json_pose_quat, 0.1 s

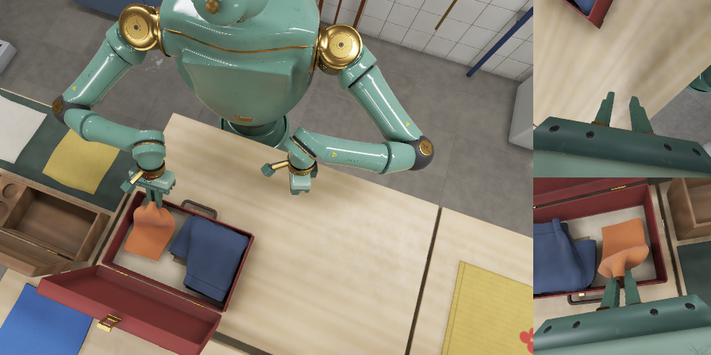R 468 -205 111, 49 -8 -87, -16 -99 0, 10. L 377 188 156, 17 0 -99, -97 -17 -17, 28. Base. Camera 637 142 1060, -29 -4 -96, -14 99 0
{"right": {"position": [0.468, -0.205, 0.111], "rotation": [0.023, 0.963, -0.076, 0.256], "gripper": 0.010}, "left": {"position": [0.377, 0.188, 0.156], "rotation": [0.054, -0.761, 0.643, -0.064], "gripper": 0.028}, "base": [0.000, 0.000, 0.000]}

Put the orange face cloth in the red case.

{"right": {"position": [0.445, -0.198, 0.102], "rotation": [0.023, 0.966, -0.080, 0.243], "gripper": 0.008}}
